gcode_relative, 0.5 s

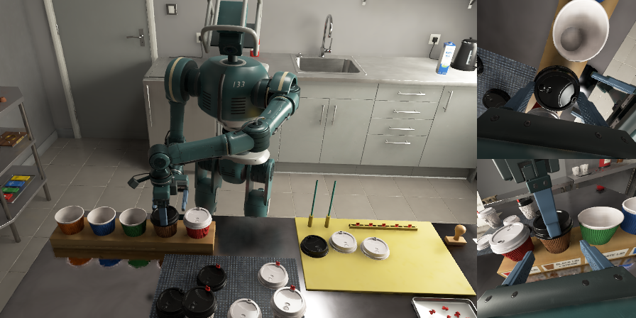R 480 -51 88, 87 32 -37, 34 -94 -1, 89. L 546 -26 122, 0 0 -100, -89 -46 0, 82. Base. Camera 1345 508 898, -80 -29 -52, -35 94 3

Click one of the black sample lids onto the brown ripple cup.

T2 G91 G1 X-0.2 Y-0.1 Z-7.0 A0.0 B0.0 C0.0 S94.5
